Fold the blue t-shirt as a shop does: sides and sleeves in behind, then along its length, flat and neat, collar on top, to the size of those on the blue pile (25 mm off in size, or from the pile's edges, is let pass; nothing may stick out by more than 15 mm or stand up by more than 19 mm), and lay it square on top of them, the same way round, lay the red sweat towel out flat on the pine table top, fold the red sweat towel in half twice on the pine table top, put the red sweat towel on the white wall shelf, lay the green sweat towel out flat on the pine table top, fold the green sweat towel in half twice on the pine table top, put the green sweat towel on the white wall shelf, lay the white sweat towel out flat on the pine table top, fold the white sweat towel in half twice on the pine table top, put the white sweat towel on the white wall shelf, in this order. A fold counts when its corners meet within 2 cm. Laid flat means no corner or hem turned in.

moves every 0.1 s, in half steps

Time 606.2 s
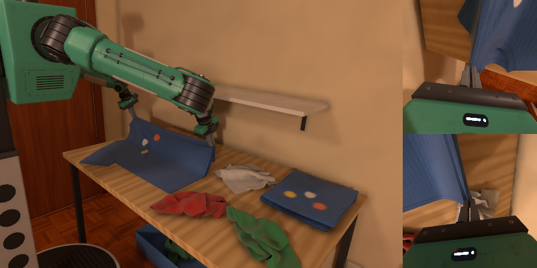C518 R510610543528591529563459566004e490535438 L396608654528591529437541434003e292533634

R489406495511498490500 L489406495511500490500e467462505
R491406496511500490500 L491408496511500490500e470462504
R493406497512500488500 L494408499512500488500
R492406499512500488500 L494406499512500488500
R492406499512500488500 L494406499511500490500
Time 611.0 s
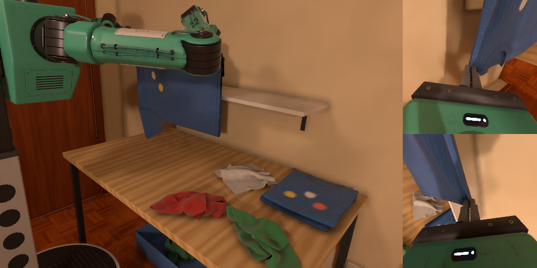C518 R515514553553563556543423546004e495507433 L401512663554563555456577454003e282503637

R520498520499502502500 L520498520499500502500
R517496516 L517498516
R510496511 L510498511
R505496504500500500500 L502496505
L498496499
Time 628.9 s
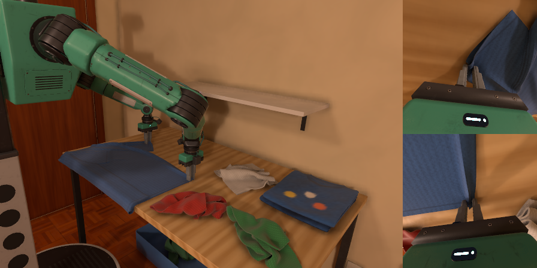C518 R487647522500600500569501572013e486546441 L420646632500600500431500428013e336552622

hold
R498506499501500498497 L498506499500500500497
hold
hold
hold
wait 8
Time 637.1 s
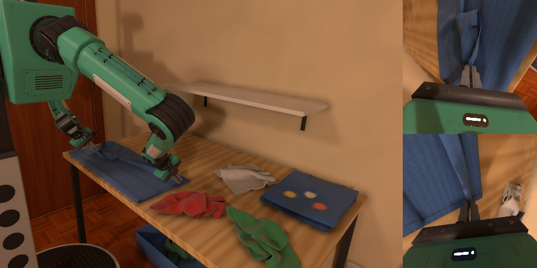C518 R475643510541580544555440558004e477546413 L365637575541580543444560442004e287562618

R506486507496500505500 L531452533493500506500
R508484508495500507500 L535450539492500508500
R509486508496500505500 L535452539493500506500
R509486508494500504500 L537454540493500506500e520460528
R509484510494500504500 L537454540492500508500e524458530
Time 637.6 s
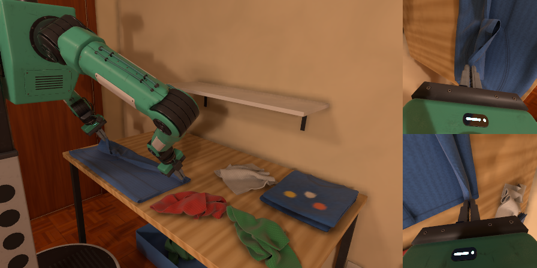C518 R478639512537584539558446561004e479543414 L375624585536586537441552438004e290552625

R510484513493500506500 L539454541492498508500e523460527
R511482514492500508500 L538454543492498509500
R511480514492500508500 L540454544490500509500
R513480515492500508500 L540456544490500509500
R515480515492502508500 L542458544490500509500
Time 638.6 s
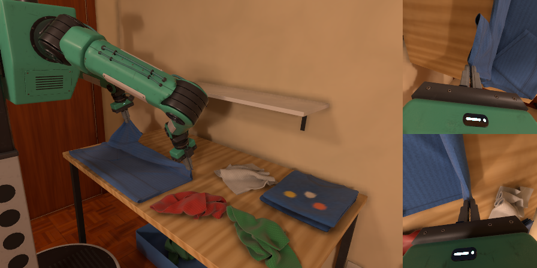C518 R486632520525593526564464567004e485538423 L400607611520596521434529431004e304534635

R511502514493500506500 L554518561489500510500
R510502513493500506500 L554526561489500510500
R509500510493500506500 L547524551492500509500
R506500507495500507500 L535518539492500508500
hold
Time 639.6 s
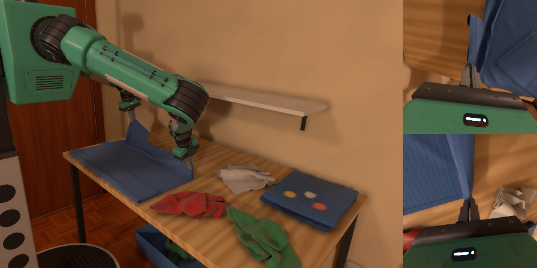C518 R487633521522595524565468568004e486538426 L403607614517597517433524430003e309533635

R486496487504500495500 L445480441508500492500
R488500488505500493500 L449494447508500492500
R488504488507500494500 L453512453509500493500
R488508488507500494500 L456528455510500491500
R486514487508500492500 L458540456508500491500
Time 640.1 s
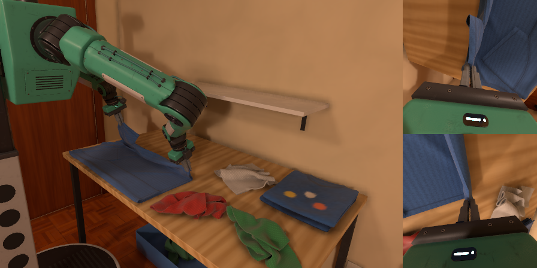C518 R484634518527592529564461566004e484539422 L390609601524594525435535432003e300537634

R485516485508500492500 L459548458508500491500
R485518485508500492500 L459552458510500491500
R487516485508500492500e494508493 L459550458510500491500
R487514485508500492500 L459548458510500491500e485536480
R487514485508500492500 L459546458508500491500e485534480
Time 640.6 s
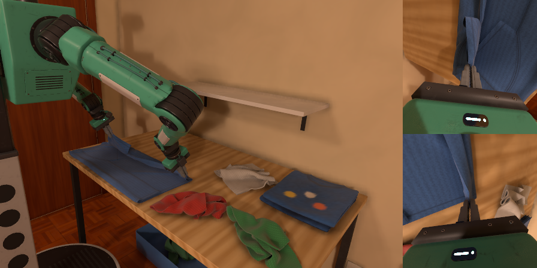C518 R480639514533588535561452563004e482541418 L379623590531589533439546436003e294547629

R485514485508500492500 L460544456509500489500
R485512485508500492500 L461544459511500490500
R485510485508500492500 L461542459510502491500
R484512487508500492500 L459542458510502491500
R486512487508500492500 L457538457508500491500
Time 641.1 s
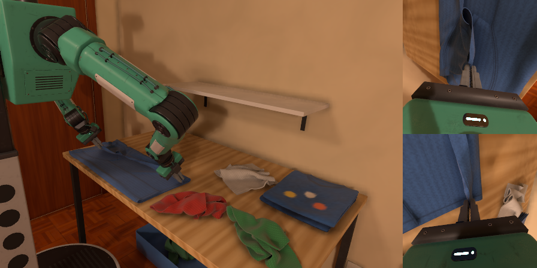C518 R476643510539582541557443559004e479544414 L369635578539582541443557441003e289558621

R486510487508500492500 L456534457508500492500e488532473
R490506489505500493500 L464524462507500494500
R492504492504500495500 L474516474504500495500
R495502496 L484508487
L495502496
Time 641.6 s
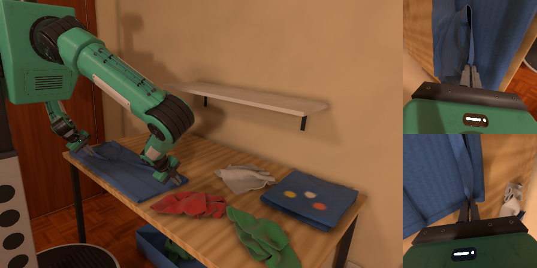C518 R475644508542579544555439557004e476546412 L362641571542579544445561443003e286564616

hold
hold
hold
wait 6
R492498492 L495500498
R488498488 L493500495
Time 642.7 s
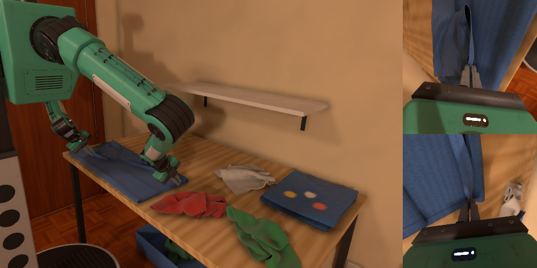C518 R474644508542579544555439557004e476546412 L362641571542579544445561443003e286565616

R485498485 L492500492
R484498487 L492500492
R491498492
hold
R498498499
hold
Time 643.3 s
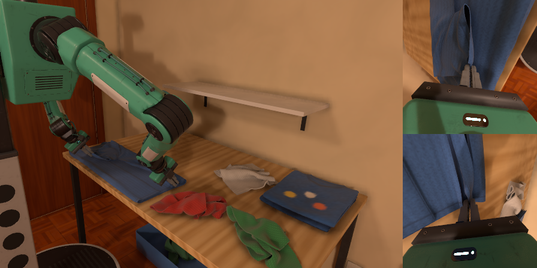C518 R472644505542579544555439557004e476546410 L361641570542579544445561443003e286565615

hold
L498498499
R498496499501500498515 L498496499500500500515
R498492499501500498514 L498494499
R498492499
hold
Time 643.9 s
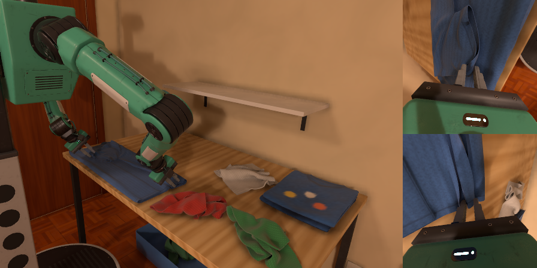C518 R472643505543579544555438557018e476546410 L361640570542579544445561443018e285565615

L500498500
hold
L498498499
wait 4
R492498492 L491498492
R485498485499500502500 L483498484
R477498477 L476498474499500502500
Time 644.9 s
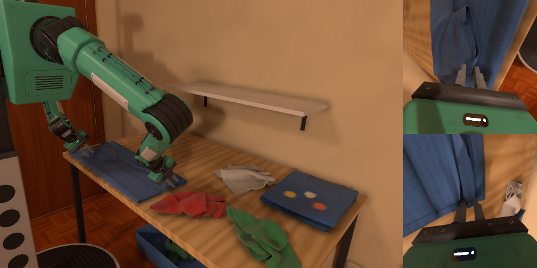C518 R470643504542579544555439557018e475545409 L359640568542579544445561443018e285565615

R474498474497500501500 L472498470
R474496475497500503500 L473498473497500501500e496506494
R477496479497500503500 L477496479497500503500
R482494481496500505500 L485494485496500505500
R483490484492500508500 L488490488492500508500
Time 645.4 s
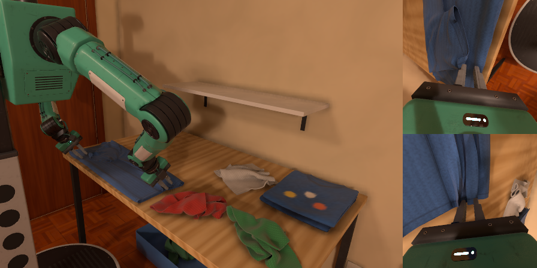C518 R464642498540582542557442559018e475543406 L353639562540582542443558441018e283567613

R487480485490500509500 L491482490490500509500
R486472487490498509500 L492474492490500509500
R489464491490500509500 L492466494490500509500
R491460492492500509500 L493462495492500509500
R493464495492500508500 L495464496492500508500
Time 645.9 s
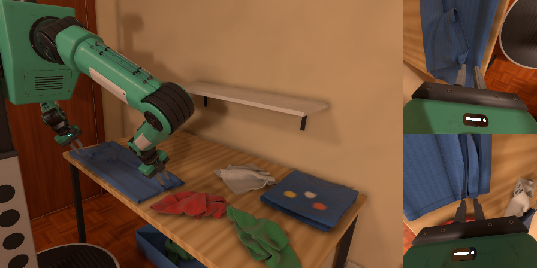C518 R462635495533588534561453564018e477537404 L351632560533588534439547436018e282563616

R495472496493500506500 L497472497493500506500
R496484498 L498486499
L498496499
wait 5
L500500500
hold
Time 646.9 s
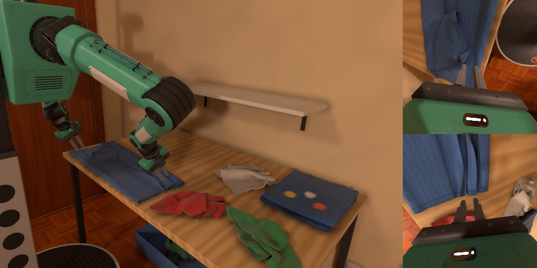C518 R461631494530590532562456565018e477534403 L351628560530590531438544435018e282562617

hold
hold
R503500508496500505492 L504502506496500505492
R508502517492500509500 L511502516492500509500e514482517
R515504526485500513496 L519506526487498514500e520474524
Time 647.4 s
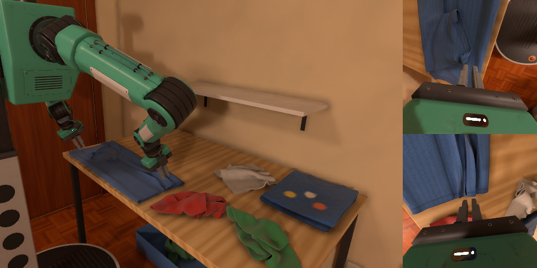C518 R462632496526593527564462567002e478535405 L353629562526593528436538433010e283560619

R517506531482500516500 L524508530482498516496e519470526
R518508534481500518497e522508549 L526510531481500518500e521468527
R517510531481500518500e521510553 L526510531481500518497
R521512531482502516500e518512554 L531512533482500516500
R524518535484502517500 L532514536482500516500
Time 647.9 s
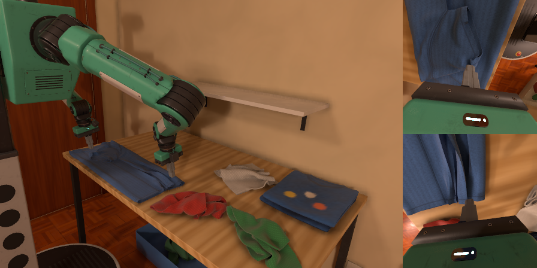C518 R468635506511599511569485571000e483537418 L361632571510599511432515429000e290553625

R523522532484500517500 L529516532482500516500
R517522525485500515500 L525520528483500514500
R508520512489500510500 L511518514489500510500
R500520504493500506500 L503516503493500506500
R498520499 L496516498
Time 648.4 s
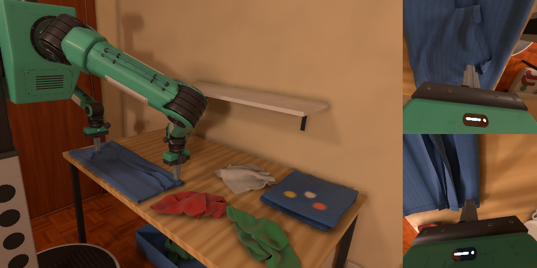C518 R472642510500600500569500572000e485542429 L366638576500600500431499428000e295551627

R499520497 L498516499
R499520497 L498516499
R498518499 L498516499
R500514500 L498512499
R500508500 L498508499
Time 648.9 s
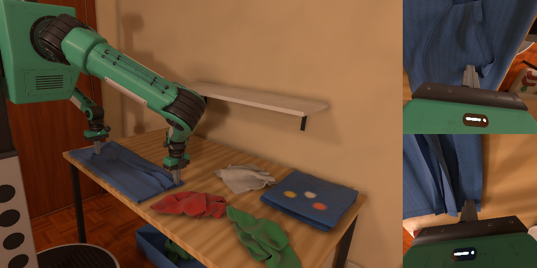C518 R472647510500600500569500572000e484544430 L366642576500600500431500428000e295553626

R498504499
hold
hold
R501504503 L496500494
R503504503 L490500489
R506504507 L483498484
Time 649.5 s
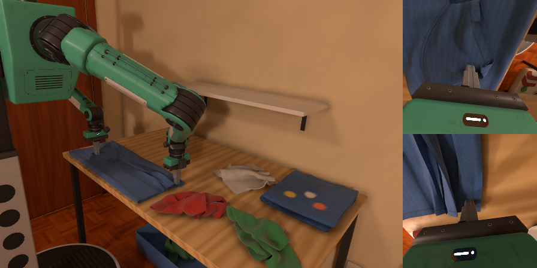C518 R472647511500600500569500572000e484545431 L365642575500600500431500428000e295553625

R509502510 L478498480
R510502511 L477500479
R509504510 L477500479
R509504510 L475498478
R509502510 L475498478
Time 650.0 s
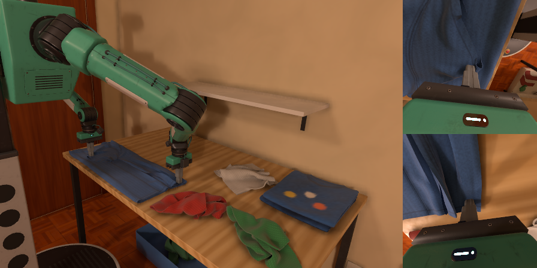C518 R475647514500600500569500572000e485545433 L358642569500600500431500428000e291555624

R509502510 L477500479
R509504510 L479500478
R508504508 L482500481e498502499
R507502505 L486498487
L494498493
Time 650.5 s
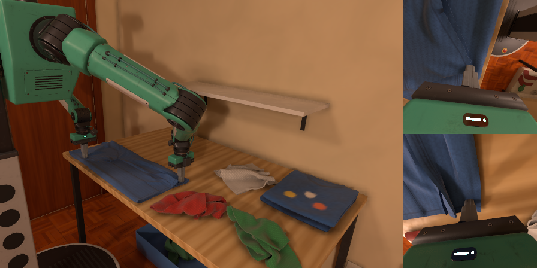C518 R477647516500600500569500572000e485546435 L353642565500600500431500428000e289556623

hold
hold
hold
L498492499
R500498500 L496484498
R500494500 L497476497
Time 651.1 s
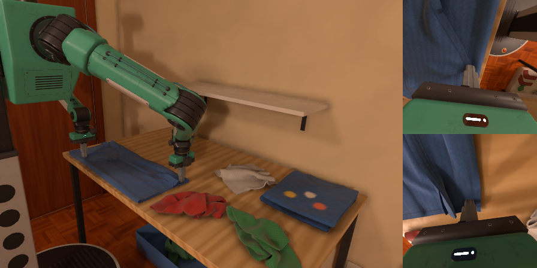C518 R477647517500600500569500572000e485546435 L353641564500600500431500428000e289555623

R500492500 L497472497
R500488500 L495468496
R500486500 L493470495
R498488499 L495476496
R498492499 L497482497
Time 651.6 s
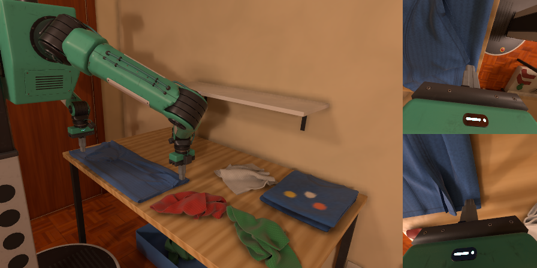C518 R477644517500600500569500572000e485545435 L352633563500600500431500428000e288553625

R500496500 L498490499
L498496499
hold
hold
R492500492
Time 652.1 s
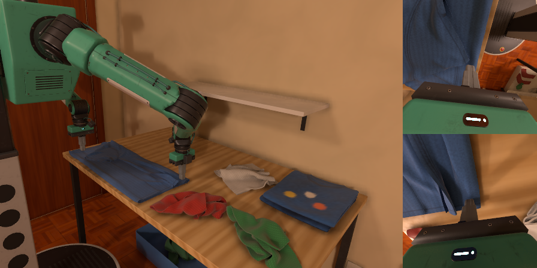C518 R477644517500600500569500572000e485545435 L352632563500600500431500428000e287552625

R485502485
R475504476
R470504469
R466502463
R464500462e499490478
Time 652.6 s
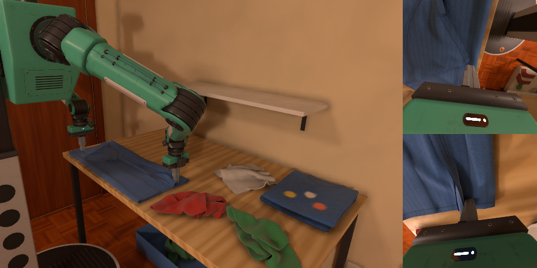C518 R470645509500600500569500572000e484544429 L352632563500600500431500428000e287552625

R462500462
R465500465
R471500472
R478500481
R474500500
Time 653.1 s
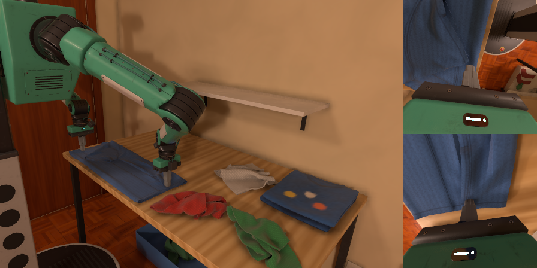C518 R462645502500600500569500572000e483543424 L352632563500600500431500428000e287552625

R469500515
R462498527
R457498534
R458498536
R461498533
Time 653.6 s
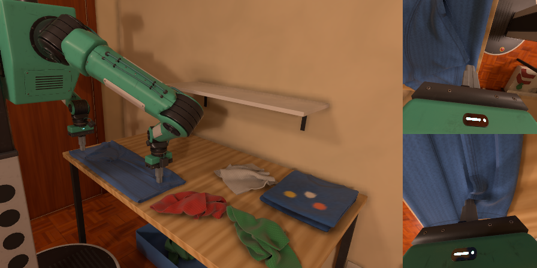C518 R452645510500600500569500572000e482548431 L352632563500600500431500428000e287552625

R461498533
R461498535
R461498535
R463500534
R468498529
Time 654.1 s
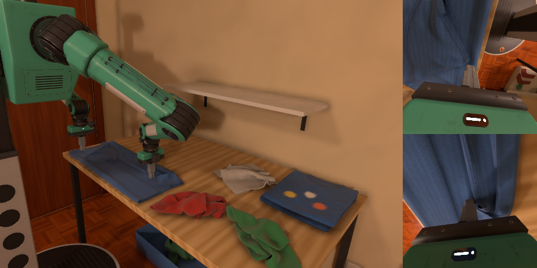C518 R442645520500600500569500572000e481555441 L352632563500600500431500428000e287552625

R473496523e497510531
R480494515
R487490510
R489476506
R488464502
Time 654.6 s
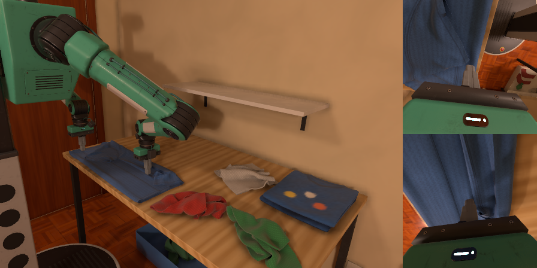C518 R438641524500600500569500572000e480557446 L352632563500600500431500428000e287552625

R489452500
R490448498
R493452497
R495464496
hold
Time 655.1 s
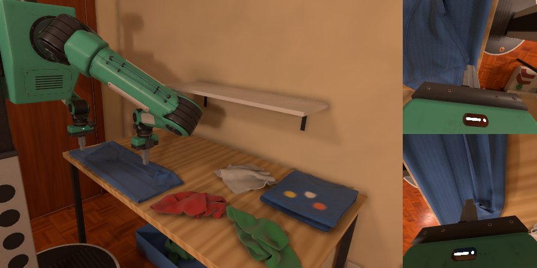C518 R436630523500600500569500572000e482553445 L352632563500600500431500428000e287552625

R498494499
hold
hold
R499504513500500500514
R500512526
R499520537
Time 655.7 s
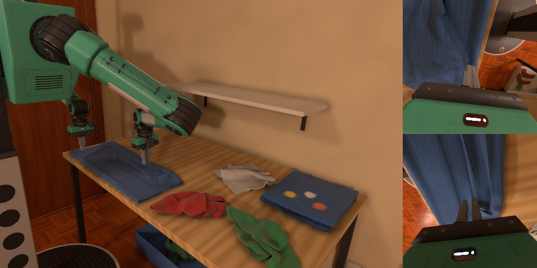C518 R436631526500600500569500572014e482554448 L352632563500600500431500428000e287552625

R502528540
R504534530
R506536516
R509542504
R513542495
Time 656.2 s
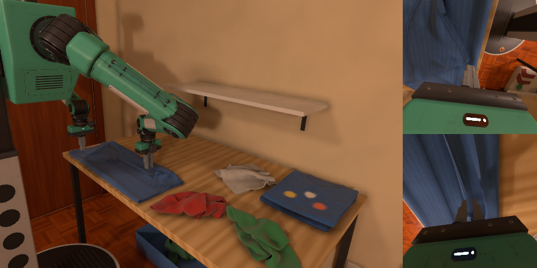C518 R438641533500600500569500572014e479559454 L352632563500600500431500428000e287552625

R516528489
R517512486
R519502482
R523500477
R526498474
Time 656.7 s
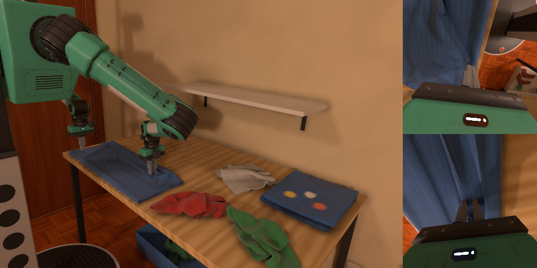C518 R443645529500600500569500572014e480558449 L352632563500600500431500428000e287552625

R527498473e512480477
R528498471
R528498471
R525500472
R527500473
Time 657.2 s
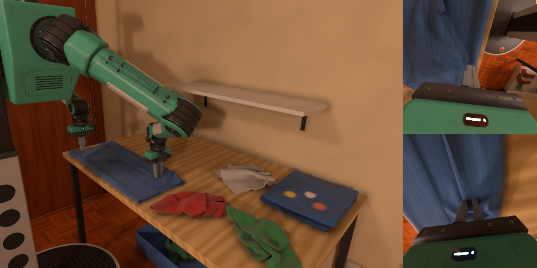C518 R451645522500600500569500572014e482553442 L352632563500600500431500428000e287552625

R526498474
R526498476
R524498475
R526498474
R526498476
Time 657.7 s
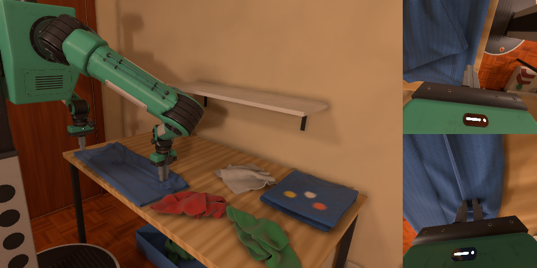C518 R458645515500600500569500572014e483549435 L352632563500600500431500428000e287552625

R526498476
R526498476
R526498476
R526500476
R528500475
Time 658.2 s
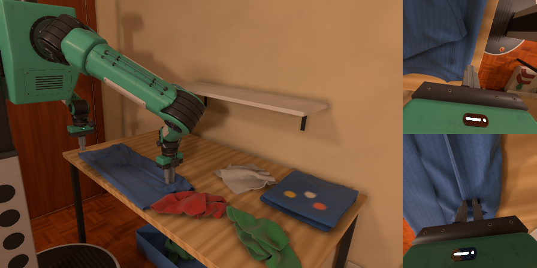C518 R465645509500600500569500572014e484545429 L352632563500600500431500428000e287552625

R528498475
R528496475
R526494481
R523488488
R515478500
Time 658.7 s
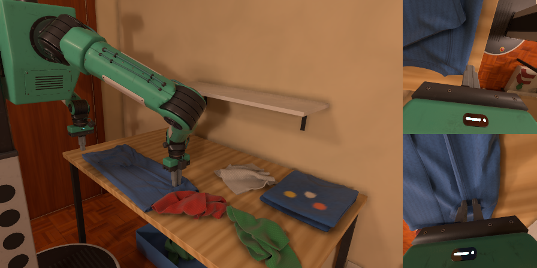C518 R473644504500600500569500572014e484541424 L352632563500600500431500428000e287552625

R507468509
R501466513
R499472513
R499484508
hold
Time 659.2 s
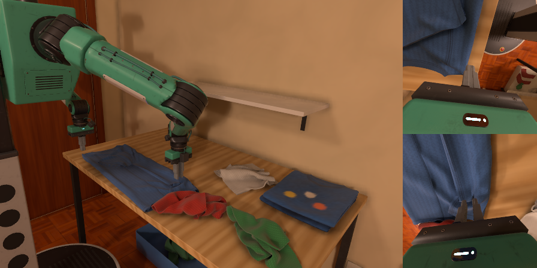C518 R474637507500600500569500572014e485539424 L352632563500600500431500428000e287552625

R498498499
hold
L500498500500500500540
L505500509500500500540
L513500521500502500540
L519500532500502500540
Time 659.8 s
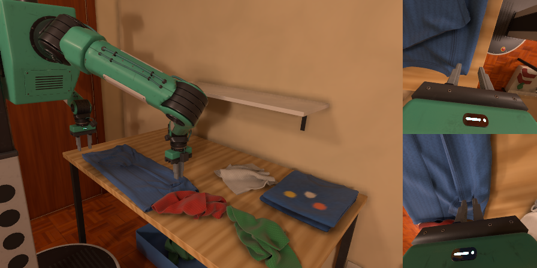C518 R474637507500600500569500572014e485539424 L354632566500600500430499428052e288552625

L524500541500502500540
L527500542501504498540
L526502540501504498528
L524504539500502500500e515484511
L525504537500502500500
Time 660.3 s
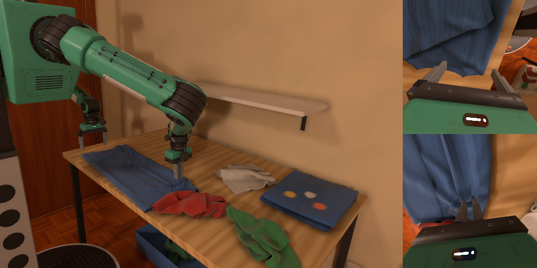C518 R474637507500600500569500572014e485539424 L362633578500600500428500430110e290548628

L526504535500504500500
L525504533500504500500
L526510535
L526516535501502498500
L523520532500504500500
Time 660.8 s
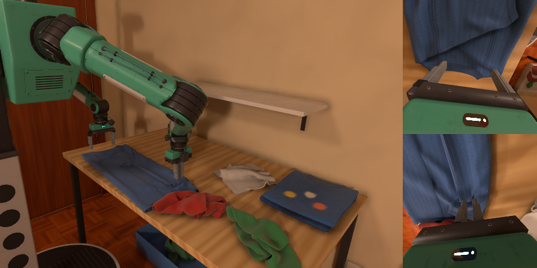C518 R474637507500600500569500572014e485539424 L369636587500600500426500433110e294546629

L520520528500504500500
L513520516
L506520507503502499500
L501518503
L498516499500500500500
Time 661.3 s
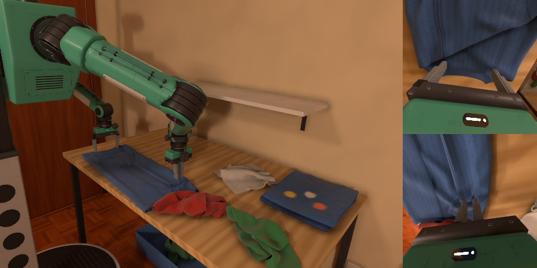C518 R474637507500600500569500572014e485539424 L372642591500600500425500434110e297548629

L498518499
L498516499
L498512499
L498510499
hold
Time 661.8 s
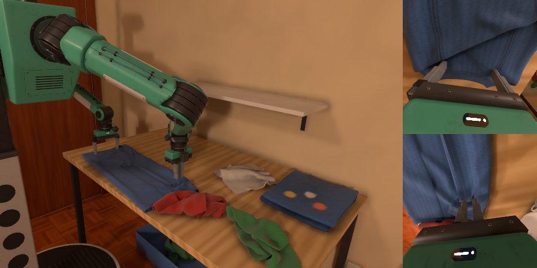C518 R474637507500600500569500572014e485539424 L372646591500600500425500434110e298550628

hold
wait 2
L492502503
L483502508
L474500515500498500500
L467502521
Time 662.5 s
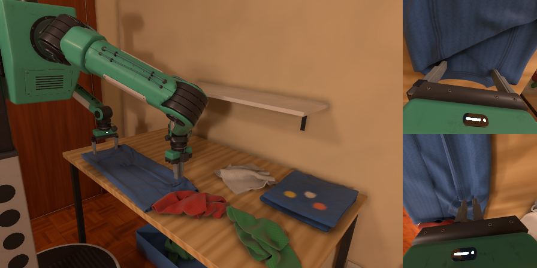C518 R474637507500600500569500572014e485539424 L370645592500600500425500434110e295549628

L464502523500498500500
L464500522500496500500e473480506
L466502522
L465502524502498501500
L465500524502498501500
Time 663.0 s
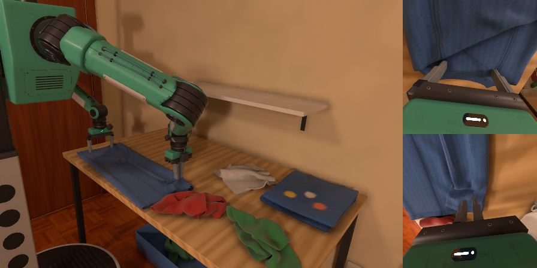C518 R474637507500600500569500572014e485539424 L362646598500600500427500432110e287544629

L464500523500496500500
L466502522
L466502522500498500500
L464500522502498501500
L464500522502496501500
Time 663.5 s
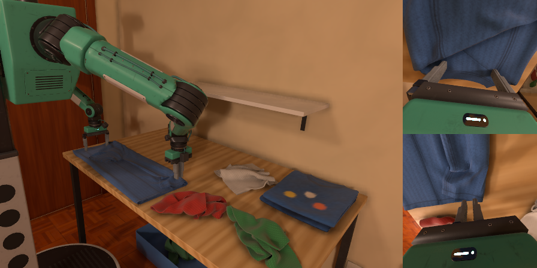C518 R474637507500600500569500572014e485539424 L353646604500600500428500430110e279540629

L466502522
L466502522500498500500
L466500522500498500500
L466500522
L472500518502498501500
